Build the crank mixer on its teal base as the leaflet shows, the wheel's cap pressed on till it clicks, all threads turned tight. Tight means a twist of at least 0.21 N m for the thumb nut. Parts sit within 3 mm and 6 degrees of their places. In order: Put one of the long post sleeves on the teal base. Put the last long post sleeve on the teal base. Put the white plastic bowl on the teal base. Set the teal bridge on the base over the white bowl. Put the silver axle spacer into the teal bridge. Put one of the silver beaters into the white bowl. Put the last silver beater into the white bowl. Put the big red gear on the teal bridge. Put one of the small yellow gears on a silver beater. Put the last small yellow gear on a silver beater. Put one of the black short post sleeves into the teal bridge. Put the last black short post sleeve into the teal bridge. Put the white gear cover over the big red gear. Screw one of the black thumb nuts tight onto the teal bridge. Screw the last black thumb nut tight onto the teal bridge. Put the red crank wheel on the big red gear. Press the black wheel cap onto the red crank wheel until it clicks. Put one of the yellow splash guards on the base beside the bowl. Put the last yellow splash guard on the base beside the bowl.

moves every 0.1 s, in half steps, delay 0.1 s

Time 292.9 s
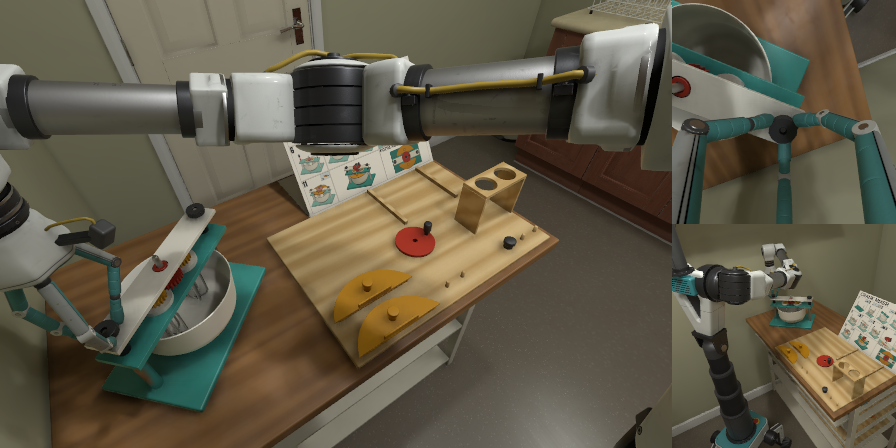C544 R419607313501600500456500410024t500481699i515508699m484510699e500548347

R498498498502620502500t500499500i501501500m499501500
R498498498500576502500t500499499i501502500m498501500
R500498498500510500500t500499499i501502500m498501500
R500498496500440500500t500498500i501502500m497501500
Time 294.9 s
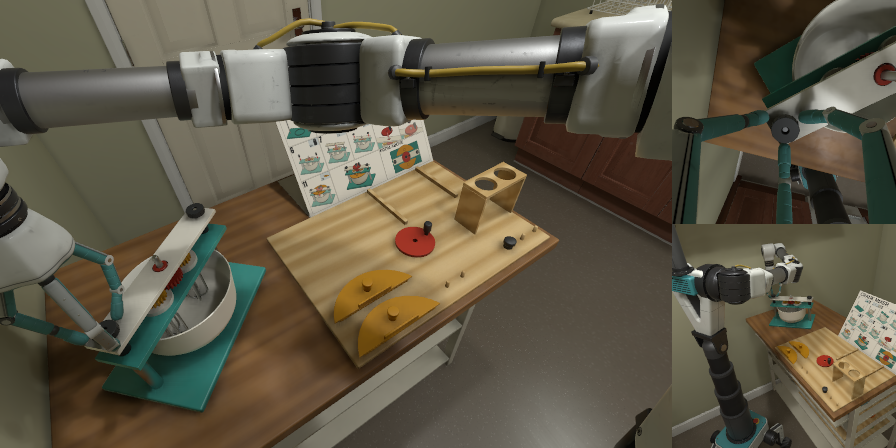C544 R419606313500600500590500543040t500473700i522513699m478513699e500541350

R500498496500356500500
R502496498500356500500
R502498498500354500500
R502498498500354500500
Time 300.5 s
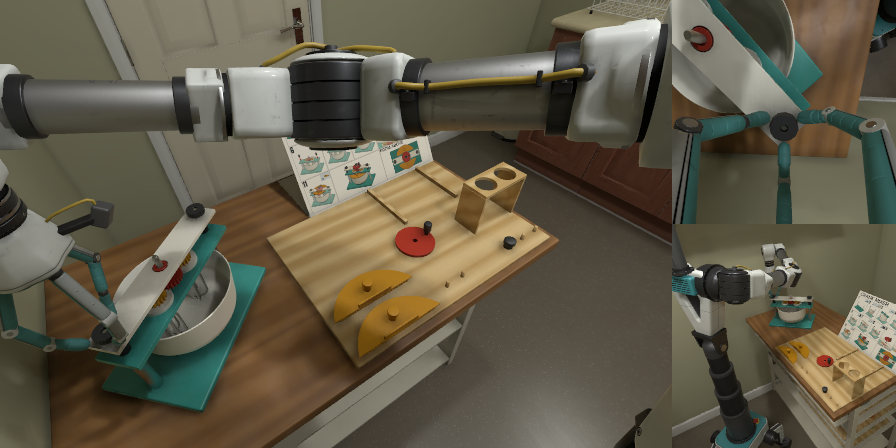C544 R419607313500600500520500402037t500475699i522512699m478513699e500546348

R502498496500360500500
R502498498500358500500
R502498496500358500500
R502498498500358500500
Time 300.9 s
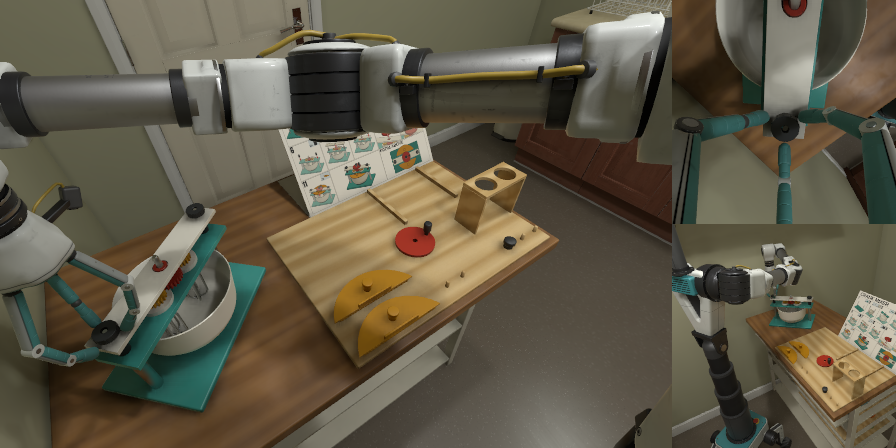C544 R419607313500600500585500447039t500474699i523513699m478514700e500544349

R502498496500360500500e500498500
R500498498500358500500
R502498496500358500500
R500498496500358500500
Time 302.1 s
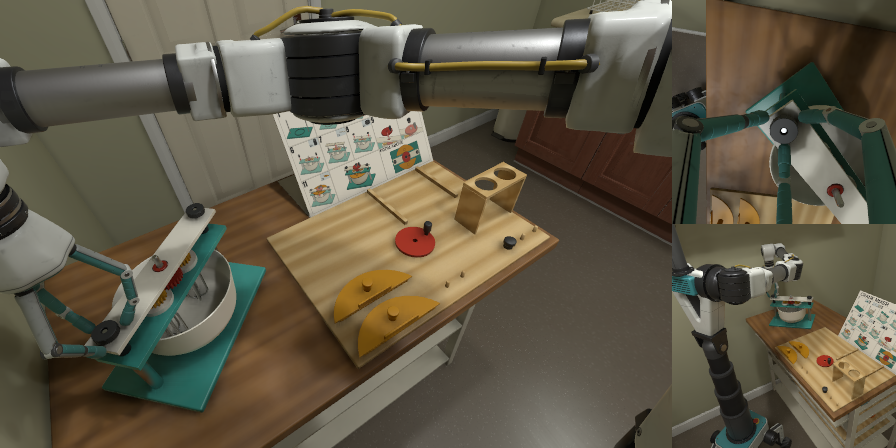C544 R419607313500600500470499595039t500474699i523513699m478514700e500539351

R500498496500358500500t500503500i497499500m502498500
R500498498500358498500t500505500i496498500m504497500
R502498498500366498500i496498500m504497500e498500496
R502498498500404500500t500505500i496498500m504497500
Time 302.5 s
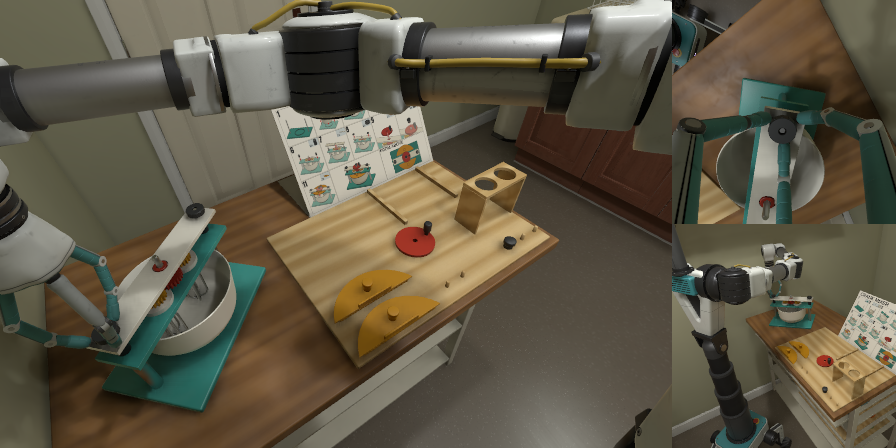C544 R419607313500600500410500544033t500478699i520511699m480512700e500537351

R502498496500448500500t500504499i495497499m505497499
Rt500510497i488493496m512493496
Rt500517494i480488492m522488491
Rt500519493i478487490m525487489
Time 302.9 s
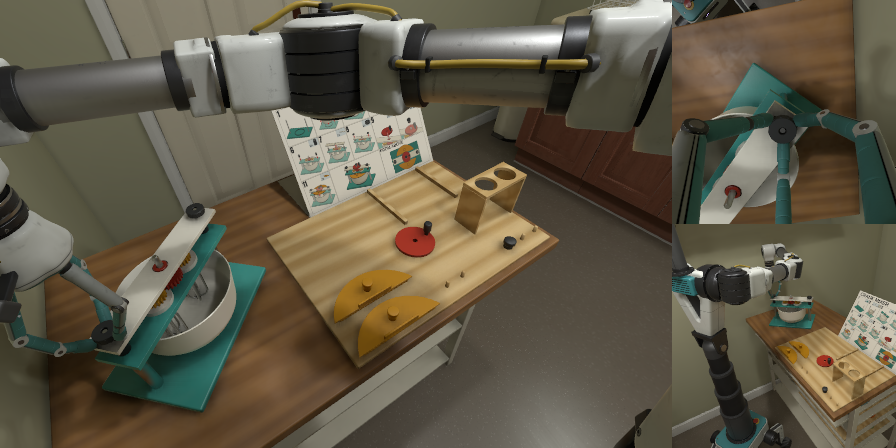C544 R419607313500600500401500513025t500480699i515509699m482509699e500537351

Rt500512496i487493495m517491494
R500496498500524500500t500514496i484492494m519490493
R500496498500566500500t500516495i481490492m522487491
R500496498500608500500t500512496i485493494m517490493
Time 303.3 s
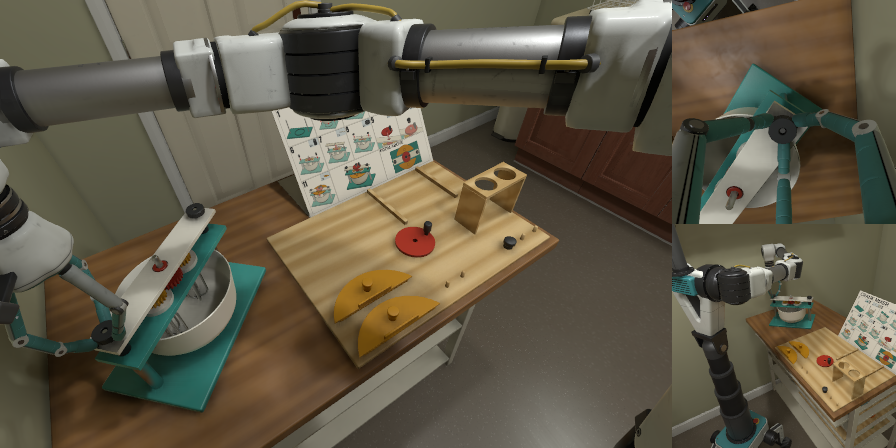C544 R419607313500600500402500519025t500481699i516508698m483510699e500537351

R502496498500632500500t500515495i482493493m519488492
R502496498500640500500t500512497i484495495m516489494
R502496496500640500500
R502496496502642500500t500512496
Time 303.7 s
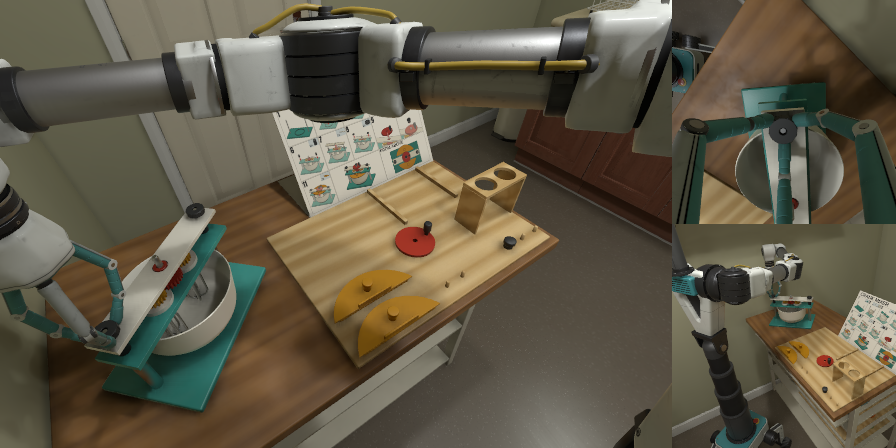C544 R419607313500600500440500580025t500481699i516508698m483510699e500538351

R502496496502642500500e500512494
R502496496502642500500
R502496496500642502500
R502496496500640500500i482492493m518486492
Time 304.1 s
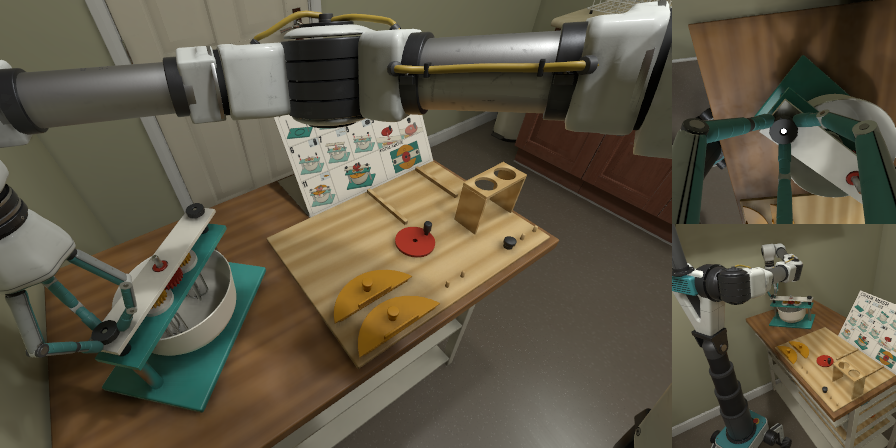C544 R419607313500600500516500599025t500482698i516509699m483511699e500539350

R502496496500642500500t500511497i483493494m517487493
R502496494500642500500t500513496i480492493m519485492
R502496494500642500500t500515495i478491491m522484490
R502496494500640502500t500517494i475489490m524482489
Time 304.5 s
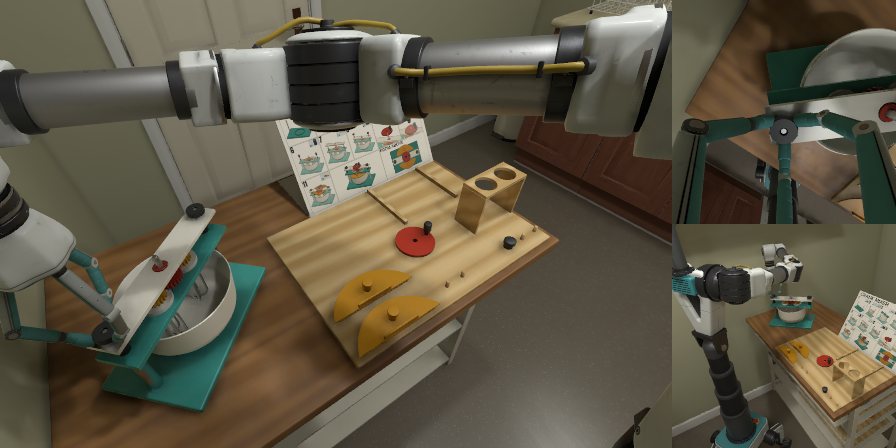C544 R419607314500600500583500556025t500482698i516509699m483511699e500541350

R502496494500640500500e500514494
R502496494500642500500
R500496492500642500500i475490490
R500496492500642500500
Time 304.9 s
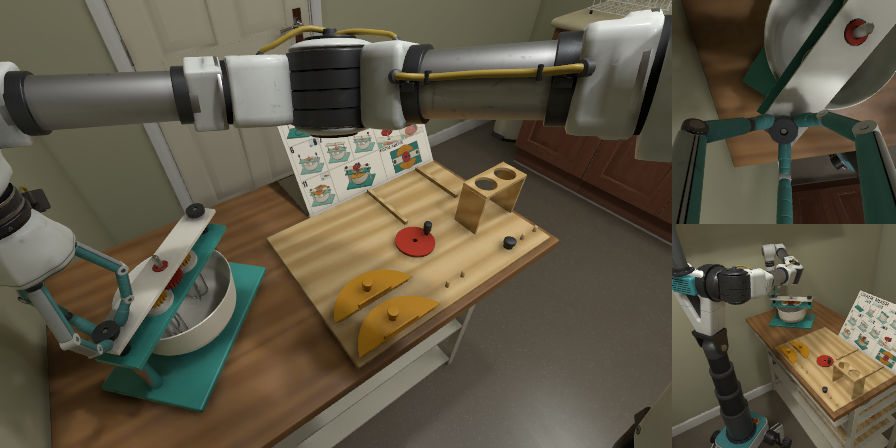C544 R419607314500600500595500469024t500482698i516509699m484511699e500543350

R500496492502642500500
R500496492500642500500
R498496492502642500500i473492490m522481489e500514490
R498496494500642502500e500518492
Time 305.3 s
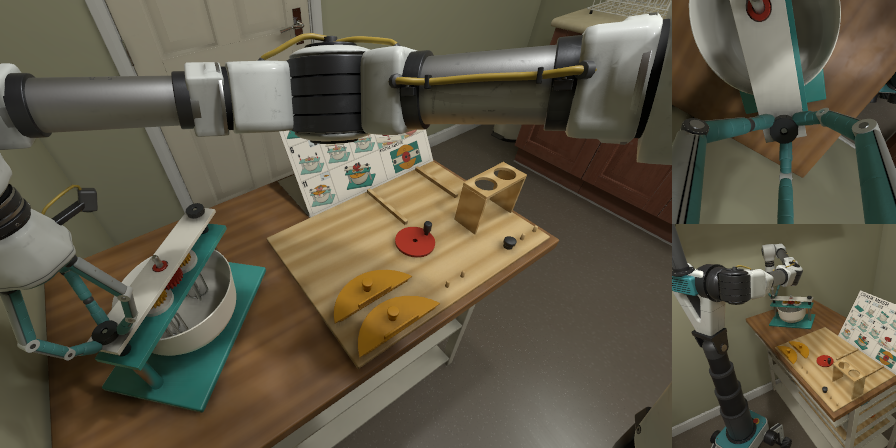C544 R419607313501600500543500409024t500482698i517507699m485512699e500545349

R498496494500642502500i471495490m520479490
R500494494500642502500
R500494494500642500500i469499490m517477490
R500496494500626500500m516476490
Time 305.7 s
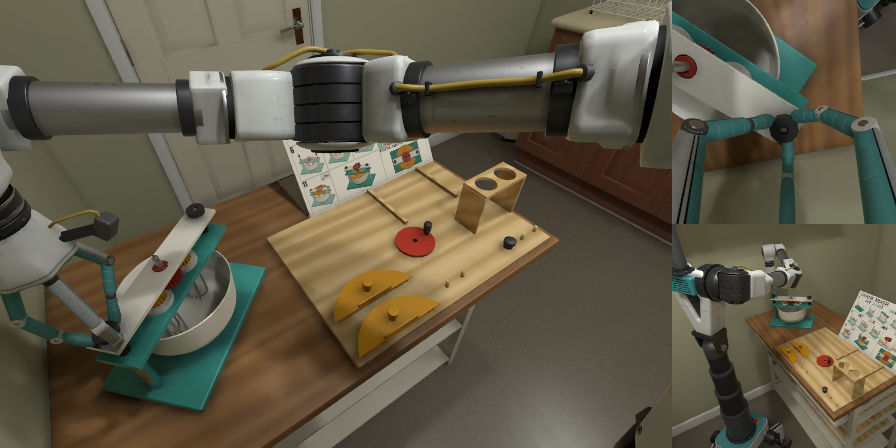C544 R419607313500600500464500407025t500482698i519504699m488514698e500548348

R500496494500598500500i467502489m515473489
R502498496500500500500m511472490
hold
Ri471498489m510471490
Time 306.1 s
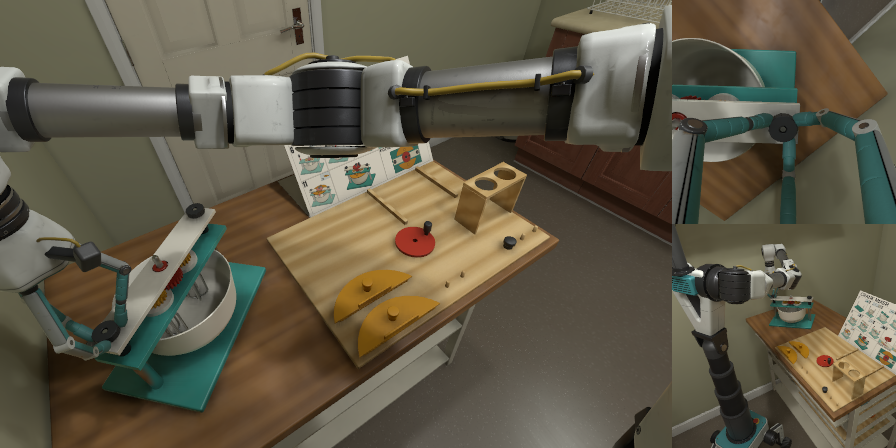C544 R419607313500600500440500420024t500480698i515509698m489513698e500549347

Ri474493490
Ri477491491
Rt501518495i479491492m515477491
R500496500t500509498i490496497m507490497
R500494500t500500499i500501500m499500500
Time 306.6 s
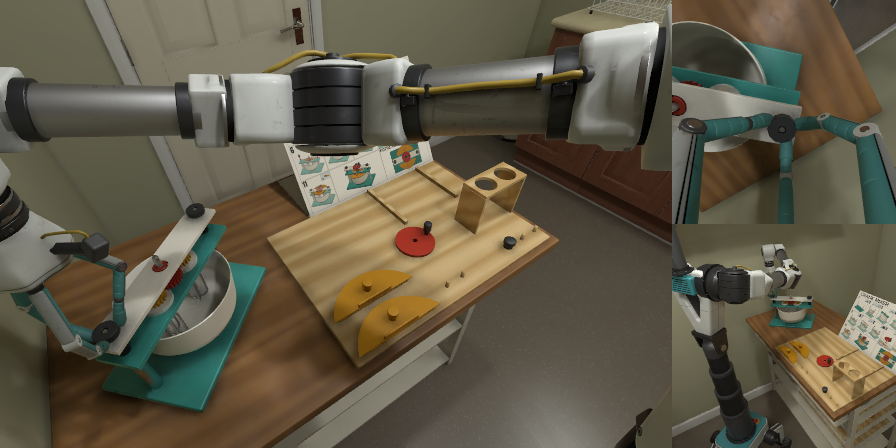C544 R419607313500600500448500414024t500479698i512511698m487511698e500548348

R502478500t500499500i500501500m499500500
R502456500t500498500i500501500m498500500
R514438506t500498500i500501499m498500499
R532434515t500500499i499499499m500499500
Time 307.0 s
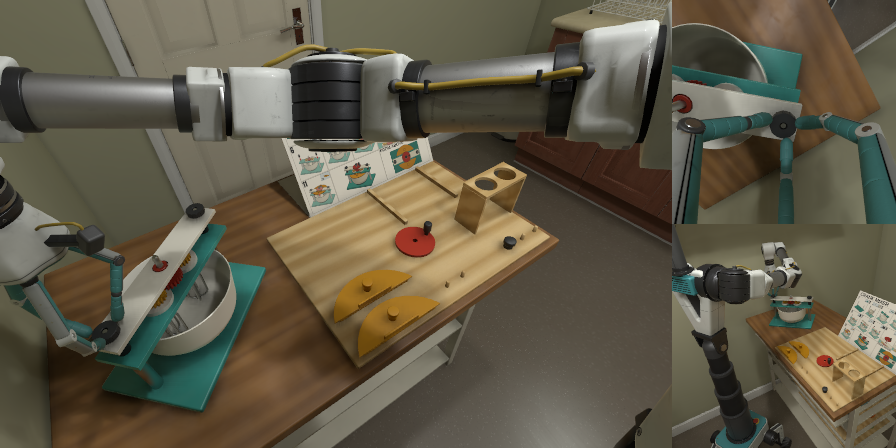C544 R419602313500600500448500415028t500477698i514513698m485512698e500546349

R559456533t500494500i508502500m492503500e534484565
R585486550500502500500t500488501i514505501m487505501e556496593
R606514565t500482502i519507502m482508501
R616526571500504498500t500481501i519508501m482509501e591514610
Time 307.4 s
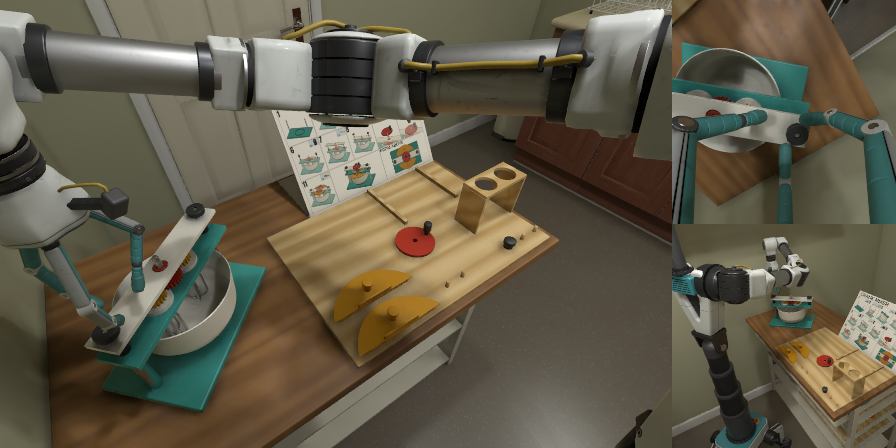C544 R429597319499600500447500415047t500468699i524516698m475516699e505544357

R620532573t500482500i518509500m483509500e599512606
R620532571t500483500i516509500m484509500
R620534571500502498500i511506500m489506500
R620532571t500495500
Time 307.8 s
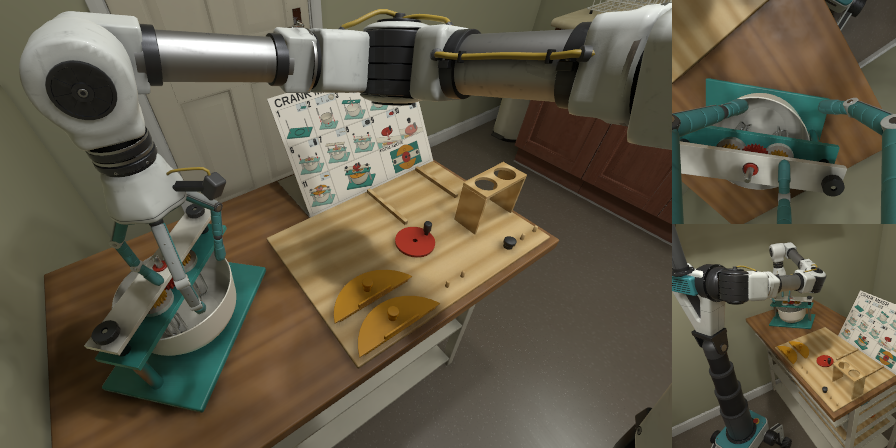C544 R451603333499600500446500416098t500443700i547528699m452528700e526547379

R620532571500502498500
R618532573500502498500
R618532573
R618532573500502498500
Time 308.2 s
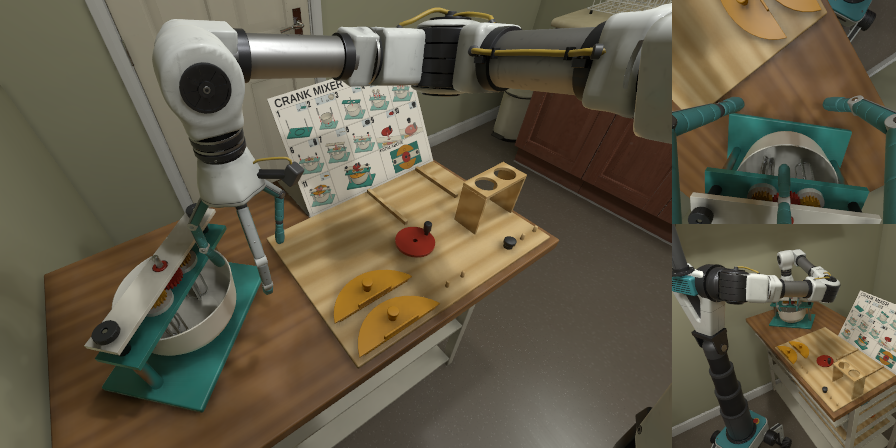C544 R468608344499600500445500417101t500443699i549528699m451529700e541550388

R620532571500502498500
R618532571500504498500
R618532571
R618532571
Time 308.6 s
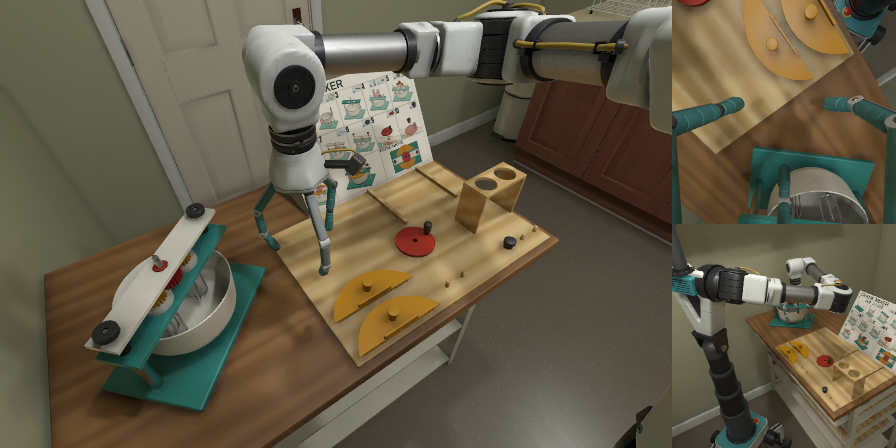C544 R488614356499600500444500417101t500443699i549528699m451529700e564550396

R618532573500502500500
R618530573
R618530573500504500500
R618530571
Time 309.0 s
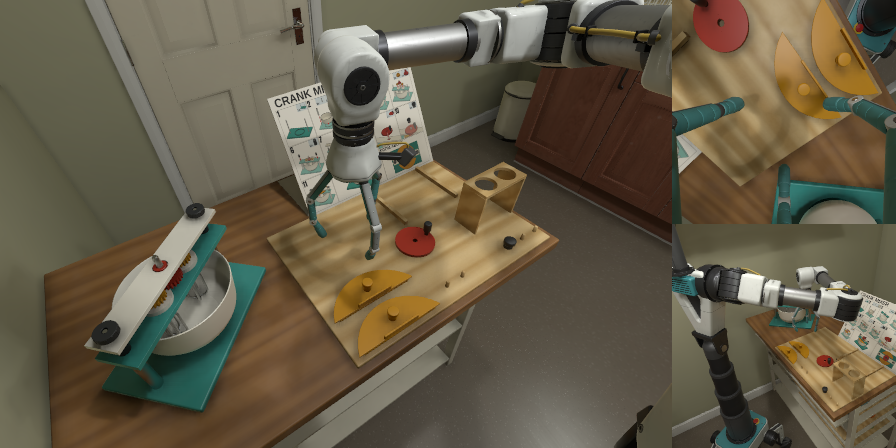C544 R508620369499600500443500418101t500442699i549528699m451529700e589545399

R618532571
R618532573500502498500
R614536569
R606542565500502500500
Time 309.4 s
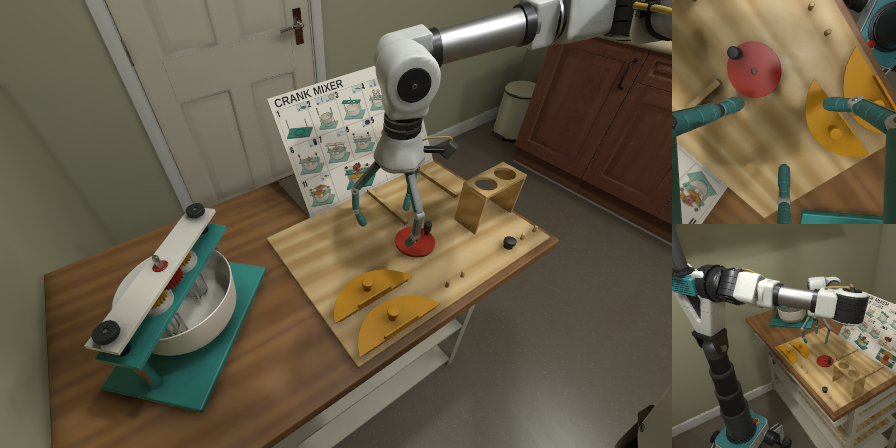C544 R530626382500600500441500419101t500442699i549528699m451529700e615532395

R583550550
R553556533502502500500
R526548513
hold
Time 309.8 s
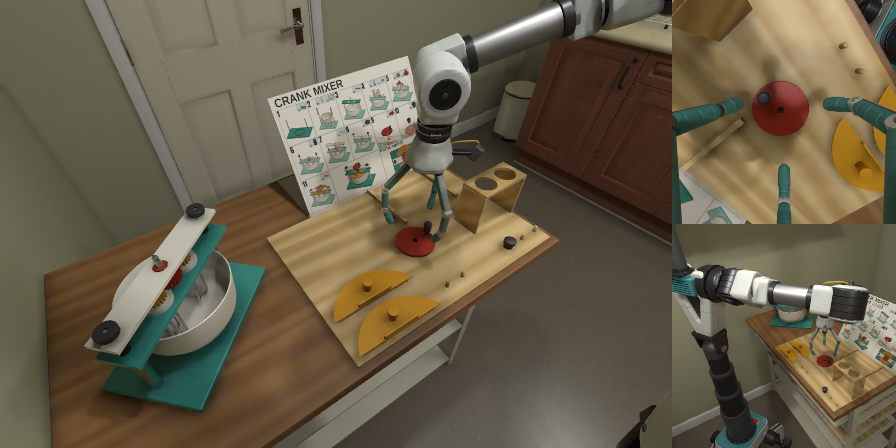C544 R541635389500600500440500420101t500442699i549528699m451529700e623527393

R504510498500500500500
hold
hold
hold
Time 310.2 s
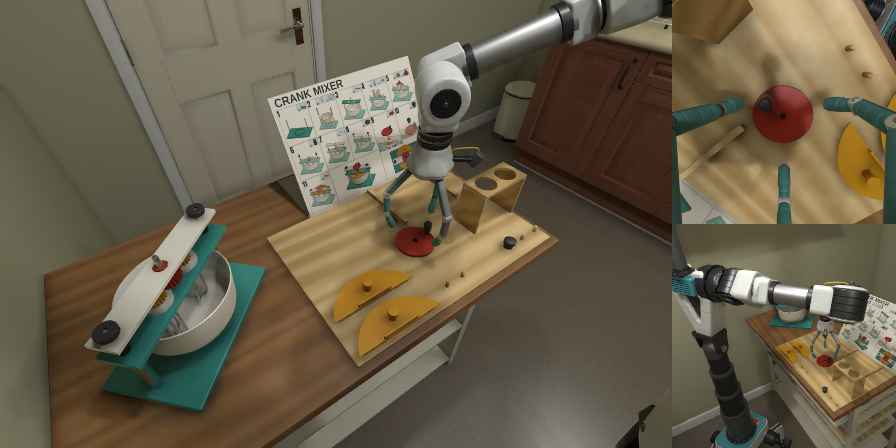C544 R542637390500600500440500420101t500442699i549528699m451529700e623527393

hold
hold
R498496498
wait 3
R500500498
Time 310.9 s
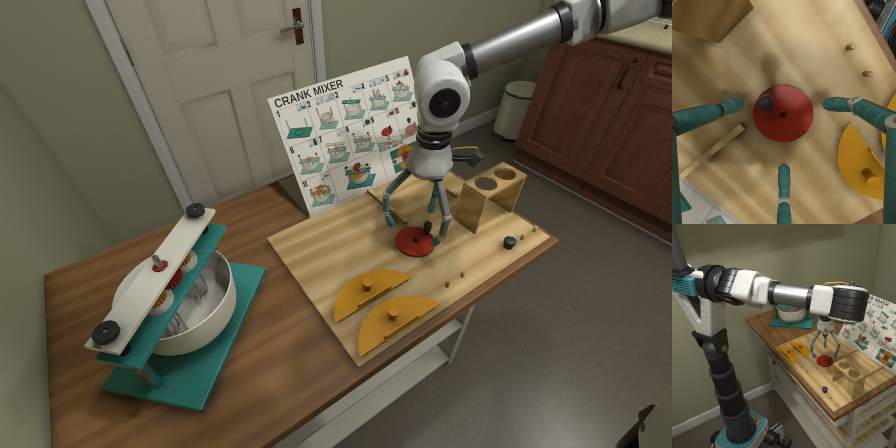C544 R541637390500600500440500420101t500442699i549528699m451529700e622527393

R498512498
R496528498
R496546498
R498556498
R500554496
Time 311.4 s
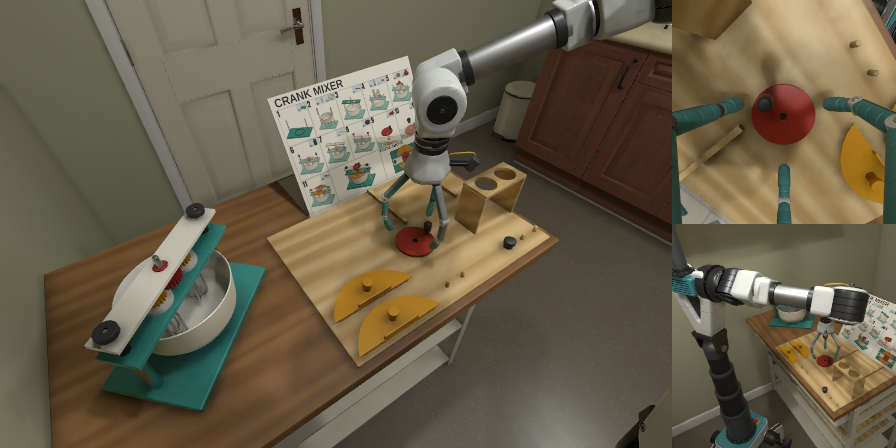C544 R541641390500600500440500420101t500442699i549528699m451529700e621529394

R502546498t500503500i497499500m502498500
R500530496t500508500i493496500m507496500
R500516496t500512500i490494500m510494500
R500504498t500503500i496498500m503498500
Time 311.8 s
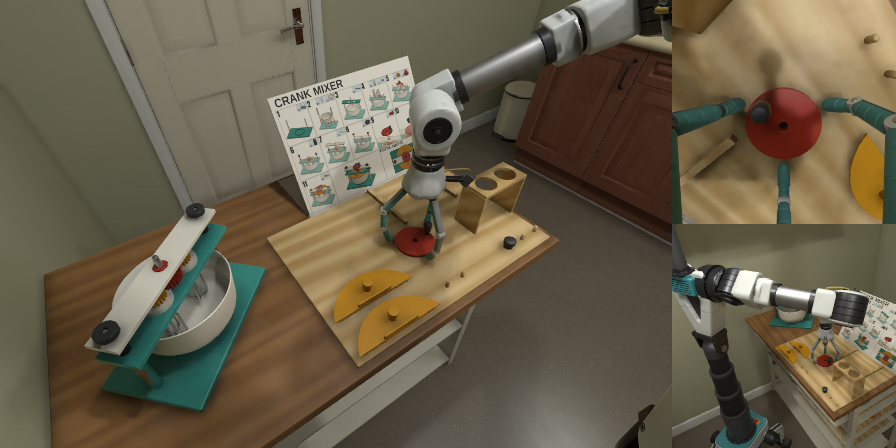C544 R541649390500600500440500420095t500446699i546527699m453527700e618533394

Rt500507499i491495499m509495499
Rt500511499i484491498m515492498
Rt500514498i482489497m518490497
Rm517490498
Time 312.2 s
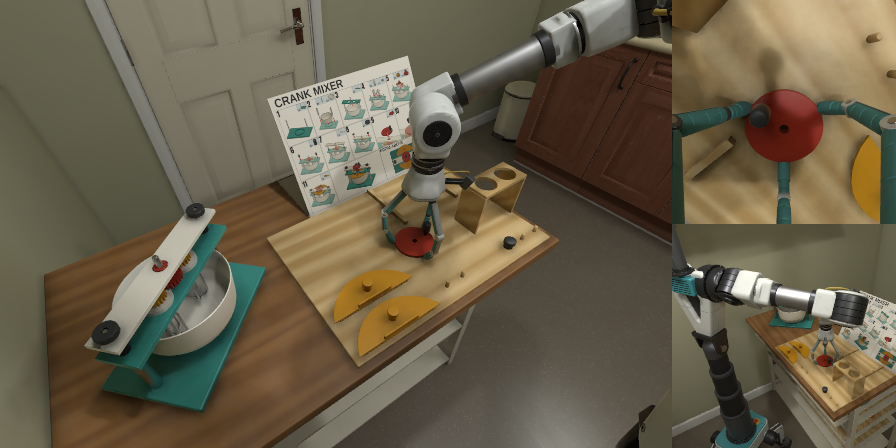C544 R540650390500600500440500420083t500452699i541524699m458524699e618533394

hold
Rt500511499i482490498
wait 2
R500474498
R498446496
R484410490500498500500
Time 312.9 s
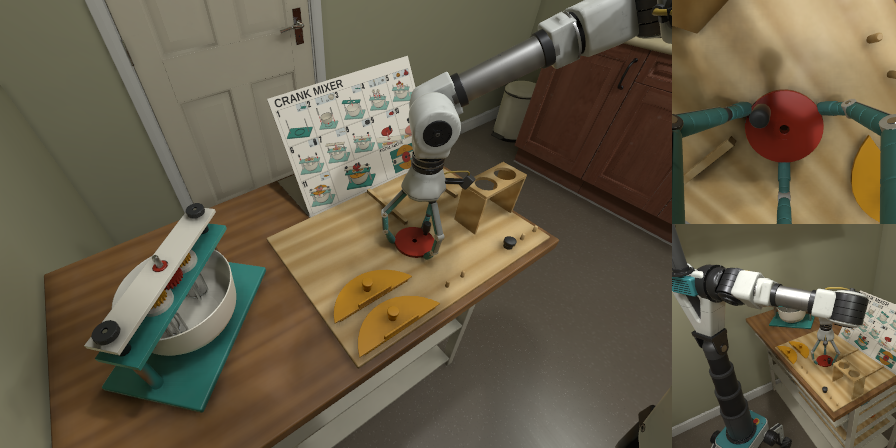C544 R540649390500600500440500420082t500453699i541524699m458524699e619532394

R467392479500494500500
R437394467500486500500
R411410458500482498500
R391430451500478498500
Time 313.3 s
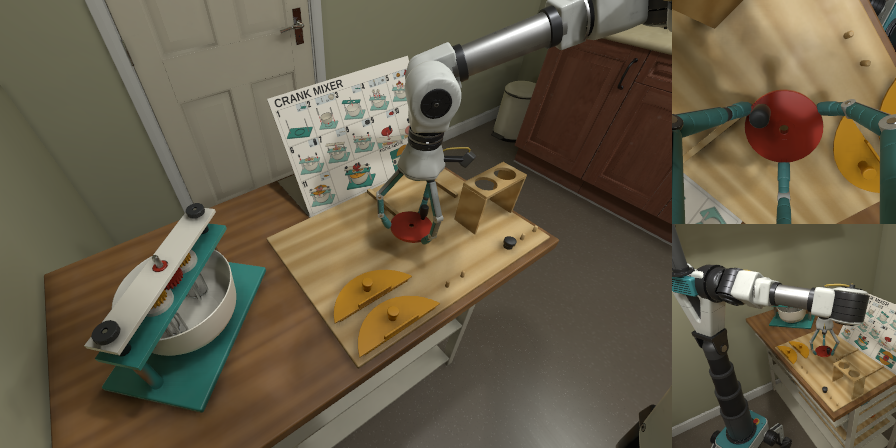C544 R536634388499600500443500418082t500453699i541524699m458524699e619530394

R381444449500476498500e397556522
R379450447500476500500e386554517
R379452445502476500500e378550511
R379452445502476500500e376546505
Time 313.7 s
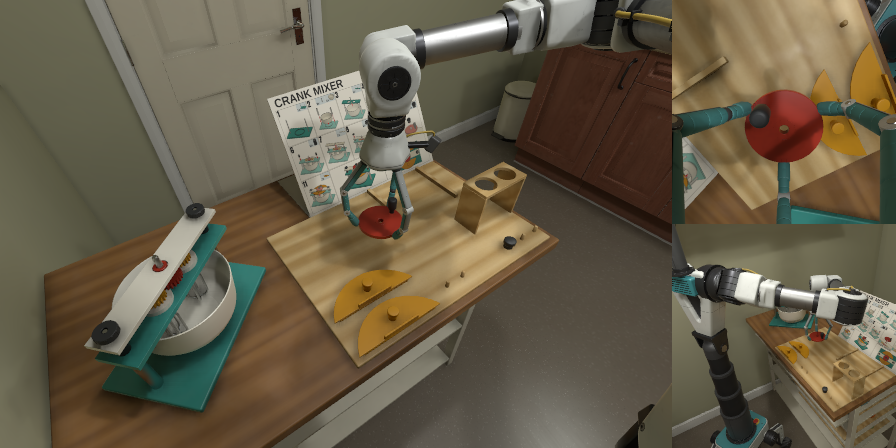C544 R517624381500600500454500411082t500453699i541524699m458524699e603540398

R379454445502476500500e372536499
R379452445500476500500
R379452445500476502500
R379452445500476502500
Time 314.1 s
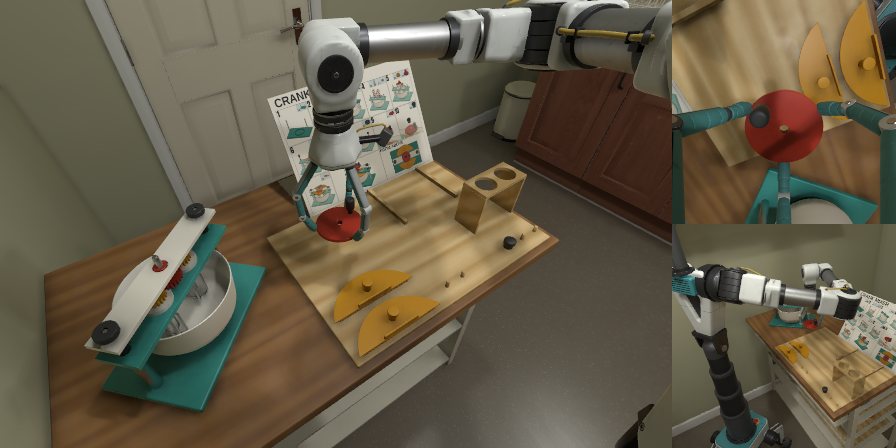C544 R494616371500600500469500405082t500453699i541524699m458524699e575548398

R379452445502476502500
R379452445502476500500
R379452445502476500500i484489498m518491498
R379452445500476502500
